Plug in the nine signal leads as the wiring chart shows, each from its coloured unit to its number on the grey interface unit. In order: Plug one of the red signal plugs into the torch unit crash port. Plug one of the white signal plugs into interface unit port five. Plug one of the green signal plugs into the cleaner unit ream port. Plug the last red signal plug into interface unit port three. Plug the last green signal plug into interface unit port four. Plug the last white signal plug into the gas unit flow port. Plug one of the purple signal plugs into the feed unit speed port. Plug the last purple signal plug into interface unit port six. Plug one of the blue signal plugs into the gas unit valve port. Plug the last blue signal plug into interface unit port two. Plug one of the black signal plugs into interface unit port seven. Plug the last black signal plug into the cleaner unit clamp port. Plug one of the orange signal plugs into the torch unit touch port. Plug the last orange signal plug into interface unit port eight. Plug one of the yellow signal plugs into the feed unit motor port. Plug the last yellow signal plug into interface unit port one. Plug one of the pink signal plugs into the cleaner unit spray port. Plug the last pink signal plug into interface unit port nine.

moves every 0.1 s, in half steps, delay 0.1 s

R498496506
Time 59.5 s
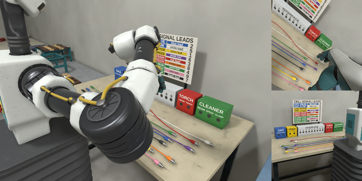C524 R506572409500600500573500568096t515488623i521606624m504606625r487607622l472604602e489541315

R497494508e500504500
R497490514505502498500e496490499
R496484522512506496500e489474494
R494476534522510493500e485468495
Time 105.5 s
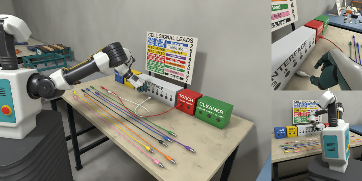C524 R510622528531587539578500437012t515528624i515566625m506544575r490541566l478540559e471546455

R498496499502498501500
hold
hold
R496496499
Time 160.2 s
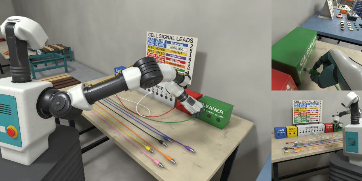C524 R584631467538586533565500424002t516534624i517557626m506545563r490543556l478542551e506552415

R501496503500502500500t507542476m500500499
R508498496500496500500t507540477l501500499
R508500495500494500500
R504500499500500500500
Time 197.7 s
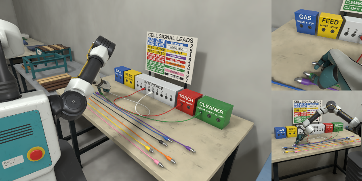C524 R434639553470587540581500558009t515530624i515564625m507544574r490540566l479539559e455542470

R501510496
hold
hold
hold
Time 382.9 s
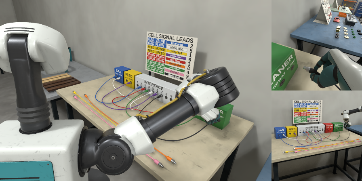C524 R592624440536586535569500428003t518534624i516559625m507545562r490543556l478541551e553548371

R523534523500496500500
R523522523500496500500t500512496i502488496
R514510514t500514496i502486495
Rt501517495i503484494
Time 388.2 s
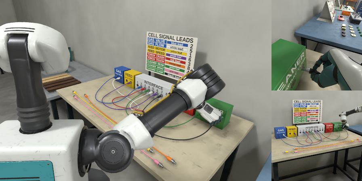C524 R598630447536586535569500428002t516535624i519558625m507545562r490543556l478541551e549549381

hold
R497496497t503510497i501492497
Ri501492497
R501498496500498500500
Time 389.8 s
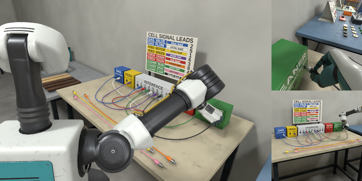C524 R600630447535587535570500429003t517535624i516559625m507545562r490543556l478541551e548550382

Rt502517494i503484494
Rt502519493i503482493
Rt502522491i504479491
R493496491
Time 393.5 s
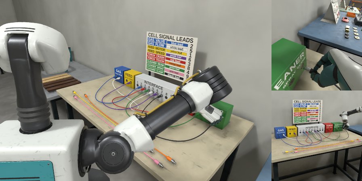C524 R598629446533586538575500433002t517535624i516558625m507545562r490543556l478541551e551550377

Ri501492497
Rt501510497i501491497
R503498499500504500500
R506500500500506500500
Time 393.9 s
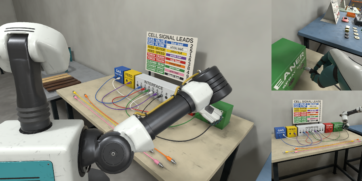C524 R598629446533587537574500433002t517535624i516558625m507545562r490543556l478541551e551550377

R506500502500506500500
R504498501
R502494501
R502494501
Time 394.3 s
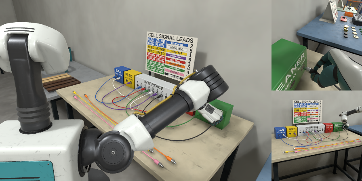C524 R600630447535587536572500431002t517535624i516558625m507545562r490543556l478541551e550550380

R502496501
R502496501
R502496501
R502496501
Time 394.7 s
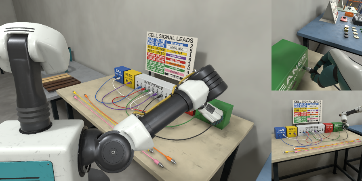C524 R600629447534587536572500431002t517535624i516558625m507545562r490543556l478541551e549550380

Rt502511497i502489496
Rt502513496i502487495
Rt503516495i503484494
Rt503518494i503482493
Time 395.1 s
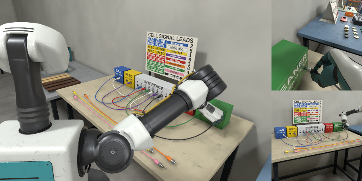C524 R601629447534587536572500431001t516536624i516558625m507545562r490543556l478541551e549550381

Rt504520493i504480492
R496496494t504522491i504478490
R487496489i503477490
R484498486t500515494i499487494
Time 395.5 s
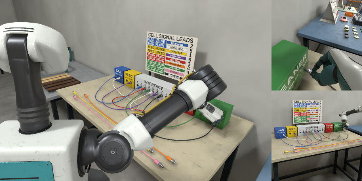C524 R600629447534587536572500431000t517542622i520551623m507545562r490543556l478541551e550550380

R489494490t501517493i501485493
Rt499499502i498503502m500499512r500497510l501498509
R497496497t500500502i500502502
Ri500501502
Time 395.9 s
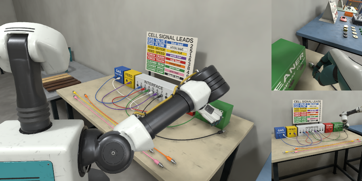C524 R599629446534587536572500431000t515542624i516554624m507543568r490541561l479540555e550550379

Rt500502500i500497500
hold
Rt502512496i502489496m500500498r500500499l500500498
Rt503521492i504481492m500500497r500500497
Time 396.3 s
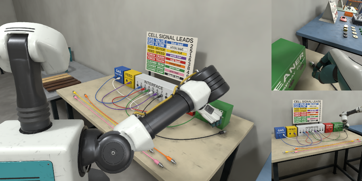C524 R599630446534587536572500431000t514541625i516553626m507544574r490540566l479539560e550550379

R497486497501502498500t502517493i503485493r500500498
R498468493501508498500t501503497i501496497m500499500
R497460486500522500500t501489500i499509500m500500502r500500502l500500501
R494468475500542500500t501484500i498514500m500500503
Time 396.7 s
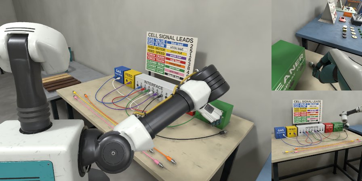C524 R599626445536586535569500428000t514542624i517553625m507543572r490540564l479539558e549548379

R489478471500552500500i498513501r500500502
R485482476500550500500t500491501l500500501
R486484484502538501500
R490490492
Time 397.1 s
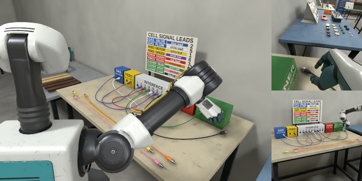C524 R597622440546586521542500409013t515527624i515566625m507544575r490540566l478539559e545547385

hold
R497496497500500500500
R499496497
R499496497
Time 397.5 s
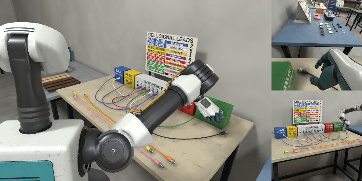C524 R596622440546586519538501407014t515527625i515566625m507544575r490540566l478539560e544547386

R501496498t500502500i500498500
R514510497
R535526498500502500500i500499500
R550542497
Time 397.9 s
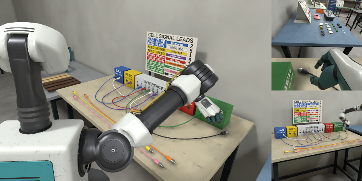C524 R599623440546586519538501407012t515528625i515565625m507544575r490540566l478539560e545550387

R556548499500504500500
R542550496
R523544496
R506536496
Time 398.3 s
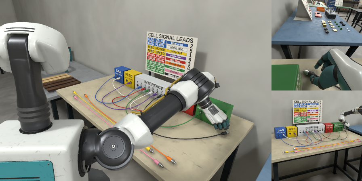C524 R609634440547587518535500406011t515528625i515565625m507544575r490540566l478539560e545558392

R501528496501500498500
R499522497
R499518497
R497508497
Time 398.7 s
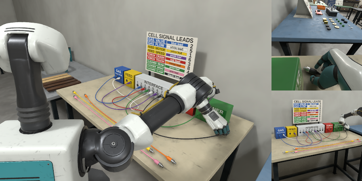C524 R610641439547586518535500406011t515528625i515565625m507544575r490540566l478539560e545562394

R497500497
hold
Rt498500500
hold
R499496497500502500500
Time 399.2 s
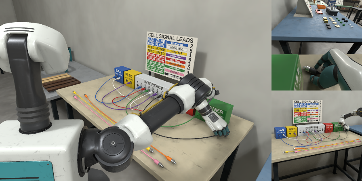C524 R609641439547586518535500406011t516529625i515565625m507544575r490540566l478539560e545562394

R503492497500508500500
R505490498500510500500t498499499
R503496499
R500500500500502500500t500499500
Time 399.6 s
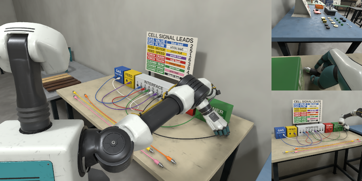C524 R611641440548586516531500405011t514529624i515565625m507544575r490540566l478539560e544564396

R499500497t501500500
Rt501500501
hold
hold
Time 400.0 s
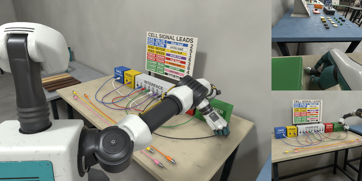C524 R611641440548586516530500405011t516529624i515565625m507544575r490540566l478539560e544564396

Rt500503500i500497500
Rt499505500i500495500
hold
Rt499505500i501495500
Rt499505500i501495500
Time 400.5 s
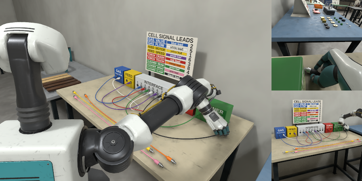C524 R611641440548586516530501405005t516532625i515561626m507544575r490540566l478539560e544564396

Rt499503499i500498499
Rt500512496i502489496m500500498r500500498l501500499
Rt501521492i503481492m500500497r500500497l501500497
Rt502525490i504477490
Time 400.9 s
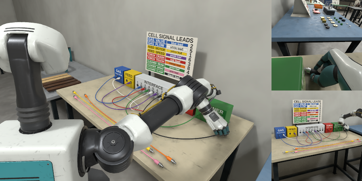C524 R611641440548586516530501405003t516534624i516559625m507544573r490540564l479539559e544564396

Rm500500497r500500497
Rm500500497r500500497l501500498
R497496497t501521492i501479491m500500497l501500498
Rt502523491i501477490m500500497r500500497l500500498
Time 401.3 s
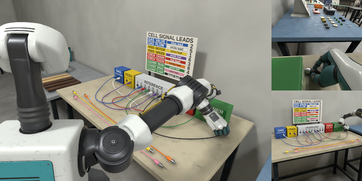C524 R611641440548586516530500405001t516535624i521559625m507544569r490540561l479539556e544564396

Rm500500497l500500498
R497494497t503523491i501477490m500500497r500501497l500500498
Rm500500497l500501498
Rt503521491i504479491m500500497r500501498l500501498
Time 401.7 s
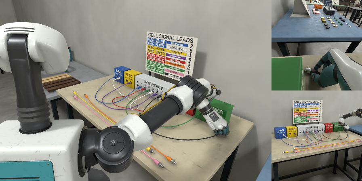C524 R611641440548586516530500405002t516535624i516559625m507544566r490541558l479540553e544564396

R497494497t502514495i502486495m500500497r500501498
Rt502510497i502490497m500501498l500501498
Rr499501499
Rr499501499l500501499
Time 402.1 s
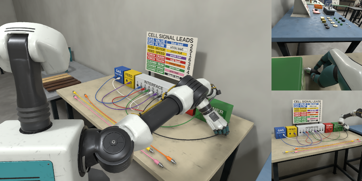C524 R611641440548586516530500405003t516534624i516559625m507545563r490541556l478541551e544564396

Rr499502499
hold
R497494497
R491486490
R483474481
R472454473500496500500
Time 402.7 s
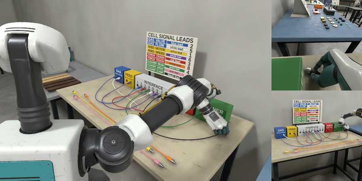C524 R610640439548586516531500405002t517535624i516559625m507545563r490543555l478542551e545561394

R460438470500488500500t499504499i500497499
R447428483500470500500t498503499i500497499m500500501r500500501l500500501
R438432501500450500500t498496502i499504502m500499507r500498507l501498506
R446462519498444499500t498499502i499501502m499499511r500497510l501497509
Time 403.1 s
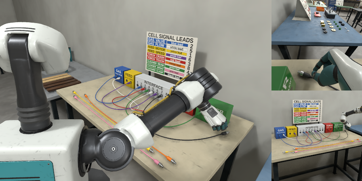C524 R601628436545586523544501410000t516541623i517553624m507545563r490543556l478542551e550550378

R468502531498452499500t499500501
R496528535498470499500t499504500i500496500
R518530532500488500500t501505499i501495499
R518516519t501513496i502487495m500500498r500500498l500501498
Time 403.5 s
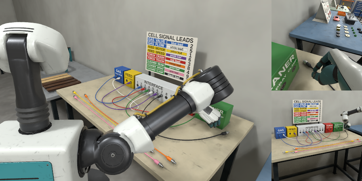C524 R596629442537587534568500427000t515541624i516554626m506544574r490540565l479539560e550550378

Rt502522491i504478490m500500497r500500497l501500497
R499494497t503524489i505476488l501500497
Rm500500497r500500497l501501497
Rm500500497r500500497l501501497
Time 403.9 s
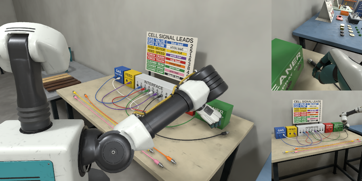C524 R598631444537587534568500427000t514543624i517551625m506544571r490540563l479539557e550550380

R499488497t503520491i504479490l500500498
R497468497t503509495i502491495m500500501r500500501l501499501
R499454491500510500500t501492500i499507500r500501504l500500503
R507460479500532500500t501484501i498515500m500500505r500500504l500500503
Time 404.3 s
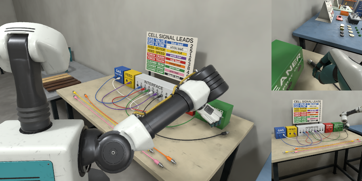C524 R598627444537587534568500426000t514542623i517552625m506544569r490540561l479539555e550548378

R511472474500550500500m500499504r500501503l500500503
R505480481500552500500m500500503r500500502
R499482491501542498500m500500501r500500502l500500502
hold
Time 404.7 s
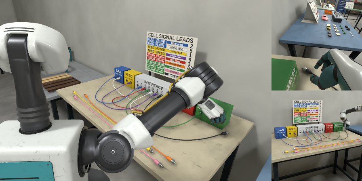C524 R600622440546586521541500409013t515528625i515566625m506544574r490541565l479539559e545549386

R498494495500506500500
hold
hold
R514516497500502500500t500502500i500499500
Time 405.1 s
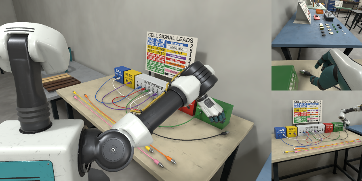C524 R600622440547586518536500407014t515527625i515566625m506544574r490540566l478539560e545549387

R529536498500504500500t500506499i500497500r500500499l500500499
R539552497500506500500t500502500i500501500r500499500l501500500
R541552498502506501500i500499500r500499500
R529546498t500498500r500500501
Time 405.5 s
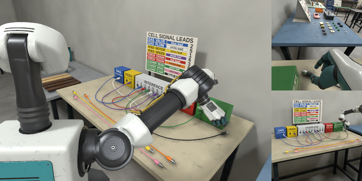C524 R607630440547587517533500406010t515530624i515565625m506544574r490540566l479539559e545557392

R512540496i500499500
R501530498r500501500
R499522497
R499516497
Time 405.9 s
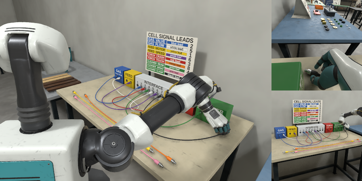C524 R610639440547587517532501405011t515529624i515565625m506544574r490540566l479539560e544562394

R497514497
R497508497
hold
R498498495
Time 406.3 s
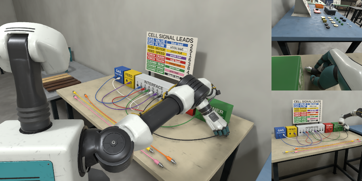C524 R610641440547586517532501405011t515529624i515565625m506544574r490540566l479539560e544563395

hold
hold
Rt499504500i500496500
hold
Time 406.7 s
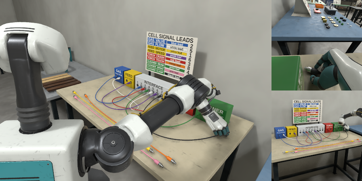C524 R610641440547586517532501405011t516529624i516564625m506544574r490540566l479539560e544563395

hold
Rt499504500i500496500
Rt499504500i500496500
Rt499504500i500498500
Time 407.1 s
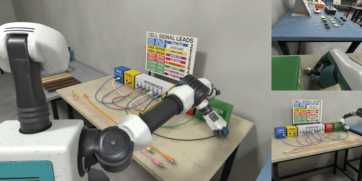C524 R610641440547586517532501405006t516532625i516561626m506544574r490540566l479539560e544563395

Rt500505498i501495498
Rt500514495i502487495m500500497r500500497l500500498
Rt502522491i504479491l500500497
Rt502524491i504478491m500500497r500500497
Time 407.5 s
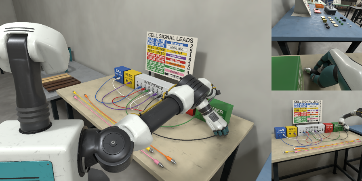C524 R610641440547587517532501405003t516534624i516559625m506544573r490540565l479539559e544563395

R498496495t501523491m500500497r500500497l501500497
Rm500500497r500500497
R498494495m500500497l501501498
Rm500500497r500500497l500500498
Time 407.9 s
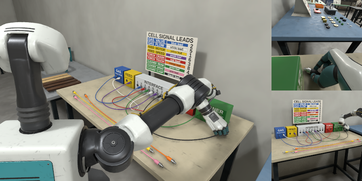C524 R610641439547587517532501405002t516534624i516558625m506544569r490540561l479539555e545563395

Rt502519493i503482493m500500497l500500498
R497494497t502512496i502489496m500500497r500501497l500500498
Rt501509497i501491497m500500497l500501498
Rm500500497r500501498
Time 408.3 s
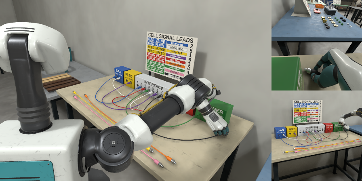C524 R610641439547587517532501405003t516534624i516559625m506544566r490541558l479540553e545563394

Rm500501498l500501499
Rt501510497r499501499l500501499
hold
R499492497
R499486497r500501499
R498480495
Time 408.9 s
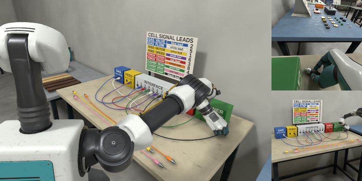C524 R610641439547587517532501405004t516533624i516559625m506545563r490542557l478541551e545562394

R488472487
R478464479
R466454475500494500500
R459446479500484500500t502511497i502490497r500501500
